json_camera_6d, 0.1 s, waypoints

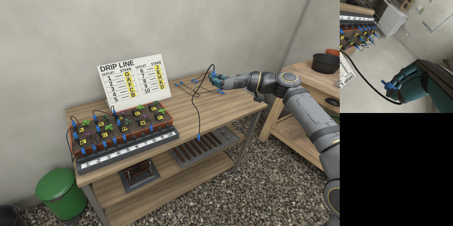R 156 -128 633, -52 -48 71, -85 32 -40, 8, tips 13 29 105, 17 50 105, 4 50 105. Base. Camera 1544, 0 -78 -63
{"arm": {"position": [0.156, -0.128, 0.633], "rotation": [0.036, 0.815, 0.578, -0.855, 0.325, -0.405], "gripper": 0.008, "thumb": [0.013, 0.029, 0.105], "index": [0.017, 0.050, 0.105], "middle": [0.004, 0.050, 0.105]}, "base": [0.000, 0.000, 0.000]}

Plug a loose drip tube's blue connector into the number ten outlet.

{"arm": {"position": [0.156, -0.128, 0.633], "rotation": [0.036, 0.815, 0.578, -0.855, 0.325, -0.405], "gripper": 0.000, "thumb": [0.014, 0.046, 0.099], "index": [0.017, 0.038, 0.101], "middle": [0.004, 0.044, 0.102]}, "base": [0.000, 0.000, 0.000]}
